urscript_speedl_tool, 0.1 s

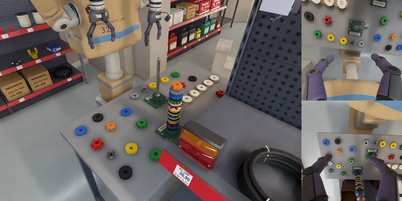R -217 369 853, 0 100 1, 70 0 71, 93, tips 0 -57 146, 0 53 147. L 15 408 975, -5 100 -3, -55 -5 -84, 93, tips 0 57 146, 0 -53 147. Base. Camera 754, 0 65 76, 100 -1 0

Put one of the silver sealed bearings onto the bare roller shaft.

speedl(in_tool([-0.084, 0.012, 0.034, 0.00, 0.00, 0.00]), a=5) # right
rq_move(88) # right
set_thumb([0.000, 0.023, 0.002]) # right
set_index([0.000, 0.026, 0.001]) # right
speedl(in_tool([-0.046, -0.031, 0.045, -0.09, -0.09, -0.58]), a=5) # left
rq_move(98) # left
set_thumb([0.000, -0.026, -0.001]) # left
set_index([0.000, 0.033, -0.001]) # left
set_base([-0.003, 0.002, 0.00])
